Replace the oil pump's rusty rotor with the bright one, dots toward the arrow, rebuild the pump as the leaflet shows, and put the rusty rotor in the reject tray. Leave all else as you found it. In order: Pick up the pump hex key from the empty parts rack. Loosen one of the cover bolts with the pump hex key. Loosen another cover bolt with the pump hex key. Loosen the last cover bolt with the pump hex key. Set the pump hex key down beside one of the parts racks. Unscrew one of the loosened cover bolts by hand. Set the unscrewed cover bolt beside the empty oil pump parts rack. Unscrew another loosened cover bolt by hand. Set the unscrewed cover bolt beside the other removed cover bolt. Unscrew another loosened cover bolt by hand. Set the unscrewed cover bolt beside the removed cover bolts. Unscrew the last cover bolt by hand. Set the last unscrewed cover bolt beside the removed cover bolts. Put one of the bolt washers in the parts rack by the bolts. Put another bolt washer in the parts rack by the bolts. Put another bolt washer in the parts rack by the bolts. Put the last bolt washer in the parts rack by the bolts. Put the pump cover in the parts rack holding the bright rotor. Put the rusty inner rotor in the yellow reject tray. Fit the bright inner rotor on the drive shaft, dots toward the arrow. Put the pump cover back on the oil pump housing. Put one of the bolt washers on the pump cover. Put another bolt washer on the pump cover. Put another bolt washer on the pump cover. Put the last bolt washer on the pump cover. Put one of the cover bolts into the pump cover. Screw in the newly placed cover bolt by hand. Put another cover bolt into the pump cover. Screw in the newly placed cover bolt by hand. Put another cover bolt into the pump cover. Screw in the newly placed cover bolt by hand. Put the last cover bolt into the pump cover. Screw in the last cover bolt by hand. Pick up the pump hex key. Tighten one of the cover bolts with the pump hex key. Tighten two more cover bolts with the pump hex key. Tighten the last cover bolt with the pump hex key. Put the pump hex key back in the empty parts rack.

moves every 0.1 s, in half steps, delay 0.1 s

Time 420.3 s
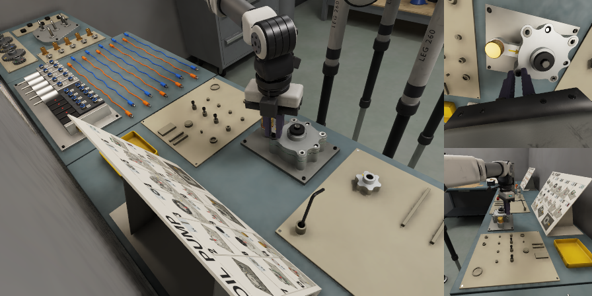C545 R516618375500600500588500453015e491558462

R500500500500608500500
R500498500500608500500
R500500500500608500500e500496500
R500502500500608500500
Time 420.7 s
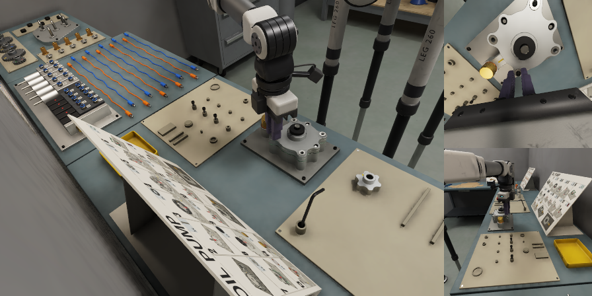C545 R516618375500600500527500404015e491556462

R500502500500608500500
R500500500500608500500
R500500500500608500500
R500500500500608500500
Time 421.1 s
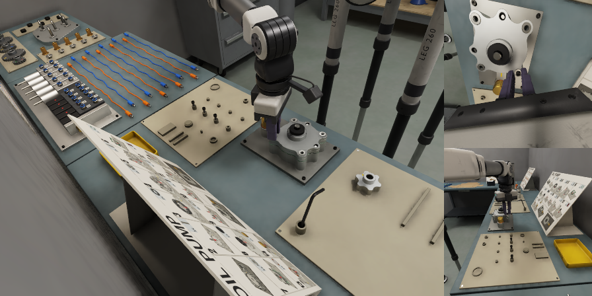C545 R516618375500600500449500414015e491554462

R500500500500606500500
R500500500500606500500
R498500500500608500500
R498498500500608500500
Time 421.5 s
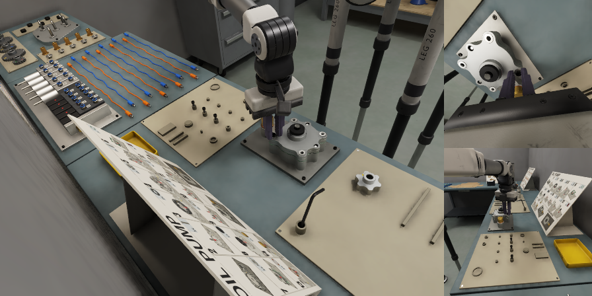C545 R516618375500600500402500478015e491551462

R500500500500608500500e502490498
R500500500500608500500
R500500500500608500500
R500500502502608500500
